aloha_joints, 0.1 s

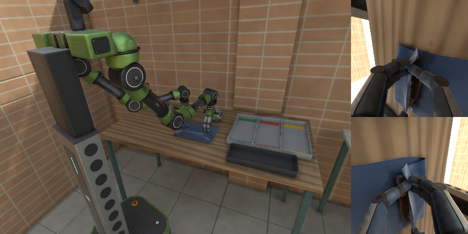R joints 5 30 72 2 -96 160, 583 -285 54, -53 -15 -83, -80 -23 55, 0, tips 0 -5 143, 12 6 145, -12 7 145. L joints -31 36 63 -5 -94 -134, 530 -103 54, -53 -15 -83, 80 23 -55, 0, tips 0 5 141, 12 -7 144, -12 -6 144. Torso joints 651. Base. Camera -375 -928 771, 63 62 -47, 66 -74 -8
[-0.541, 0.621, 1.095, -0.085, -1.634, -2.331, 0.00, 0.000, 0.005, 0.141, 0.012, -0.007, 0.144, -0.012, -0.006, 0.144, 0.081, 0.523, 1.259, 0.040, -1.672, 2.790, 0.00, 0.000, -0.005, 0.143, 0.012, 0.006, 0.145, -0.012, 0.007, 0.145, 0.651, 0.000, 0.000, 0.000]

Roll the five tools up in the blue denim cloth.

[-0.534, 0.632, 1.065, -0.075, -1.620, -2.335, 0.00, 0.000, -0.010, 0.133, 0.012, 0.006, 0.138, -0.012, 0.007, 0.138, 0.078, 0.536, 1.228, 0.037, -1.662, 2.792, 0.00, 0.000, 0.004, 0.139, 0.012, -0.001, 0.142, -0.012, -0.001, 0.142, 0.651, 0.000, 0.000, 0.000]
